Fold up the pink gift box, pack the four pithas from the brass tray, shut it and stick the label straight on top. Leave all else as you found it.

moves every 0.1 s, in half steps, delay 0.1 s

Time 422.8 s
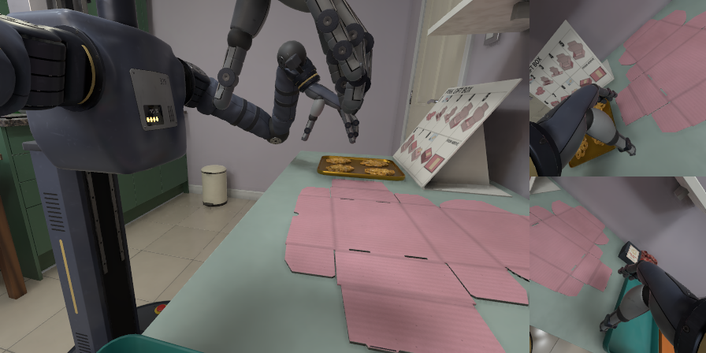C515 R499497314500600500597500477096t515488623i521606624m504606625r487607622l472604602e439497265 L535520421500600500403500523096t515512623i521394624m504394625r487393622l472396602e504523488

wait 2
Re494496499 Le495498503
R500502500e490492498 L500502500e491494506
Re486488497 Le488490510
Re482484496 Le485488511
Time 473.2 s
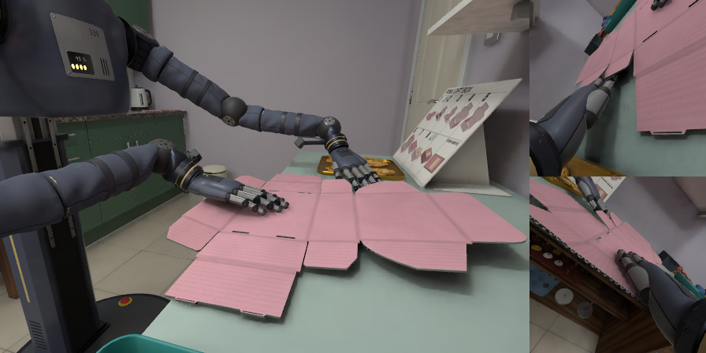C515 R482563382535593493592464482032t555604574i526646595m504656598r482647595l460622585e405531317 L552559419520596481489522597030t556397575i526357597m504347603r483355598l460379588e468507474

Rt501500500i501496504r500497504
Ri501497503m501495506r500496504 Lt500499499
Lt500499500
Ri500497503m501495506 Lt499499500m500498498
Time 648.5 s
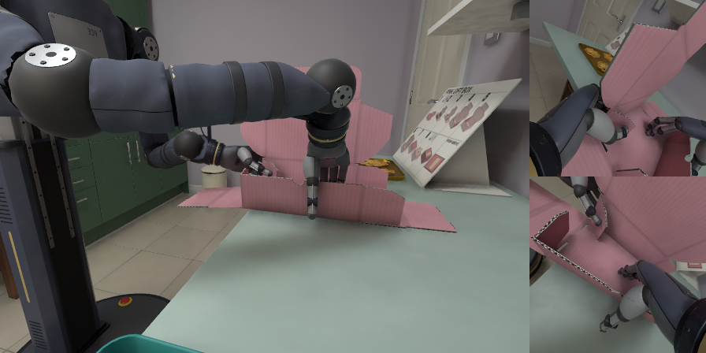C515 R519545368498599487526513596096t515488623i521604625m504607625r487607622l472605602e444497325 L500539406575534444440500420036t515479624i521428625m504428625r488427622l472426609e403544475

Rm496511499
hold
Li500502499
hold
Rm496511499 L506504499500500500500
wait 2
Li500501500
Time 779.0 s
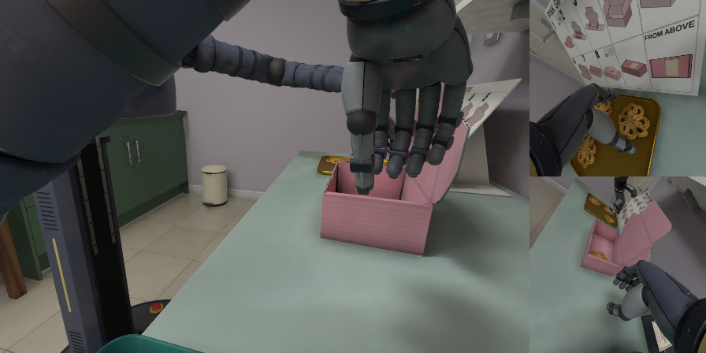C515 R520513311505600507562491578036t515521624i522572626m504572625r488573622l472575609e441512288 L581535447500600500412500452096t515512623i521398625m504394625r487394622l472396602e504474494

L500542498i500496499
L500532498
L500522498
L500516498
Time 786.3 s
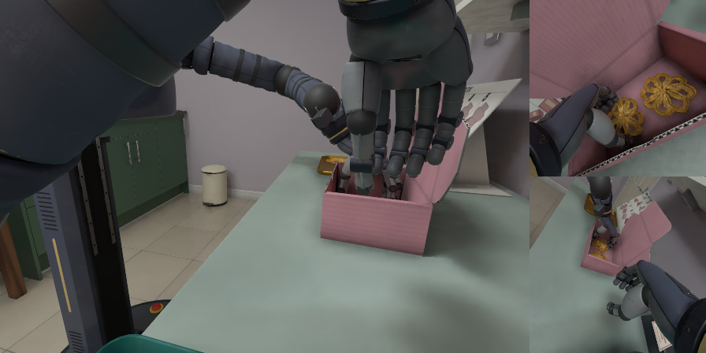C515 R520513311505600507562491578036t515521624i522572626m504572625r488573622l472575609e441512288 L547547380501600500406501533072t516498625i521411625m504411625r487416622l473414609e512483468

L500506500
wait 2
L500504502t500497500i500502500m500501500
L500502502t501500500i500499500m500500501
Lt500502500i500498500m500498500r500498500l500498500
L500498502t500503500i500497500m500497500r500497500l500497500
L500494500t500504500i500496500m500495500r500495500l500496500
L500488500t500507500i500491500m500490500r500488500l500491497
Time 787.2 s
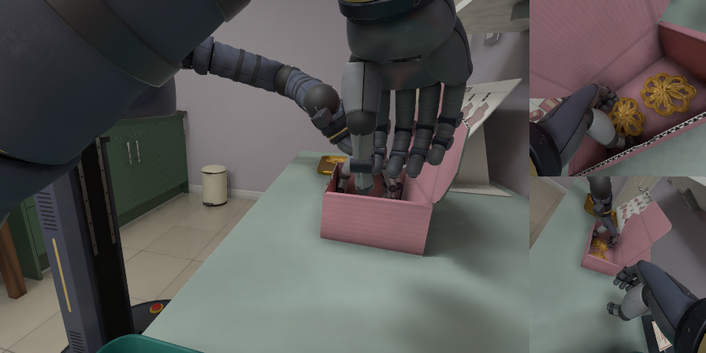C515 R520513311505600507562491578036t515521624i522572626m504572625r488573622l472575609e441512288 L547547380501600500406501533077t516500625i521408625m504409625r487414622l473411609e512483468

L500474500t499505500r500486500l500489496
L500460500
L500440498e507464504
L500428500
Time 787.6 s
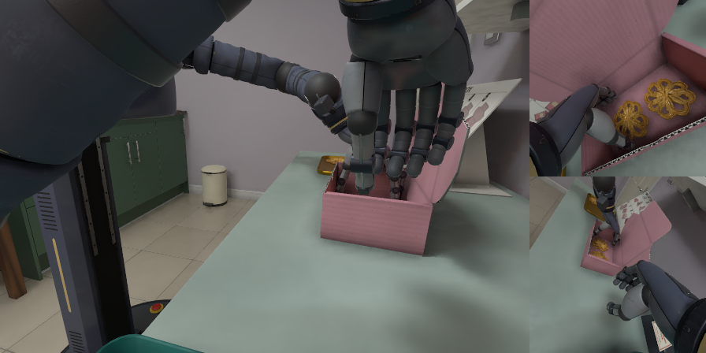C515 R520513311505600507562491578036t515521624i522572626m504572625r488573622l472575609e441512288 L547540380501600500406501533091t515506625i521400625m504400625r487400622l473402605e512481468

L503426507
L502434519500502500500
L504452540500506500500
L508474561500508500500e485478562
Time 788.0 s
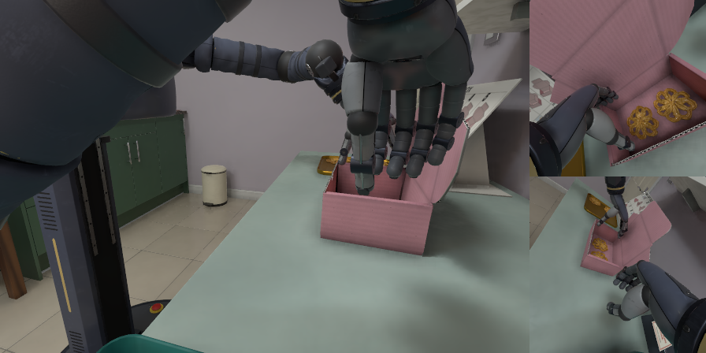C515 R520513311505600507562491578036t515521624i522572626m504572625r488573622l472575609e441513288 L547525383501600500406502534091t515506625i521400625m504400625r487400622l473401605e513473471

L509486575500510502500
L508490579500510502500
L510490582500510500500
L512492582500510500500
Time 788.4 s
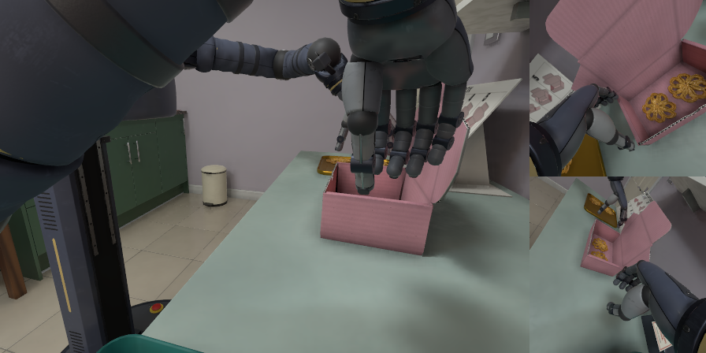C515 R520513311505600507562491578036t515521624i522572626m504572625r488573622l472575609e442513288 L549522399501600499409501541091t515506625i521400625m504400625r487400622l473401605e509470486

L516494579500512500500e462486564
L523496576500514500500
L530500574500514500500
L534502572502516500500
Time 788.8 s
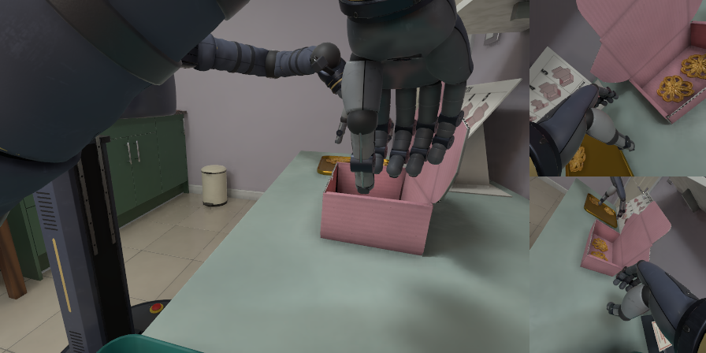C515 R520513311505600507562491578036t515521624i522572626m504572625r488573622l472575609e441512288 L554521416501600499413501550091t515506625i521400625m504400625r487400622l473401605e501467501

L538500573500518500500
L540500576500518500500
L538504575500516500500
L536504573500516500500
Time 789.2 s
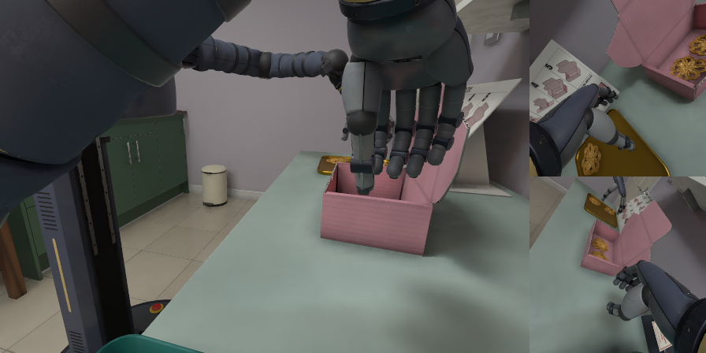C515 R520513311505600507562491578036t515521624i522572626m504572625r488573622l472575609e441512288 L562521432501600500420501561091t515506625i521400625m504400625r487400622l473401605e494467510

L536504573500518500500
L538504573500518500500e490498510
L540502574500518498500
L540500574500518498500
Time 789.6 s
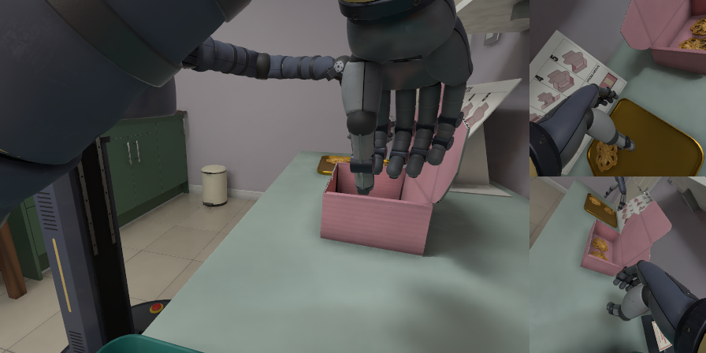C515 R520513311505600507562491578036t515521624i522572626m504572625r488573622l472575609e441512288 L571522448501600499429501570091t515506625i521400625m504400625r487400622l473401605e491467513

L536502575502518500500
L536502573502518500500
L536504571500518500500
L536508565500518500500
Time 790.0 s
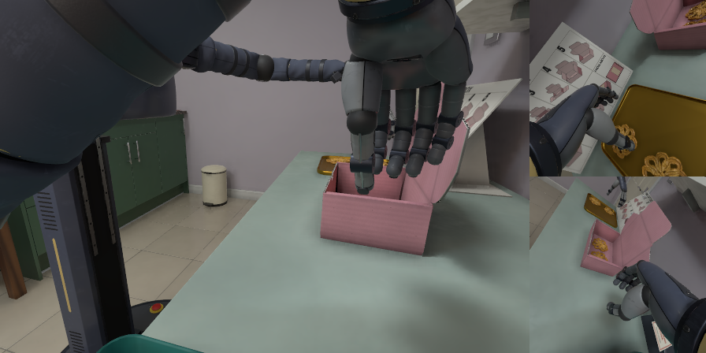C515 R520513311505600507562491578036t515521624i522572626m504572625r488573622l472575609e441512288 L579522464500600499439501579091t515506625i521400625m504400625r487400622l473401605e492469512

L532518554502516498500
L529526537502516498500
L523526525502514500500
L519522516500508500500
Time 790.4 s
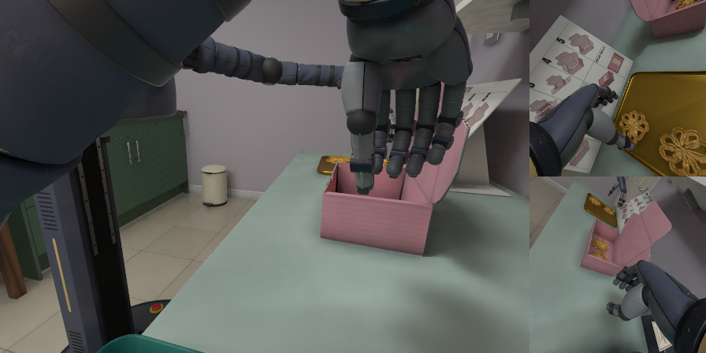C515 R520513311505600507562491578036t515521624i522572626m504572625r488573622l472575609e441512288 L586526474501600499449501586091t515506625i521400625m504400625r487400622l473401605e497473505

L511512508500504500500
hold
hold
hold
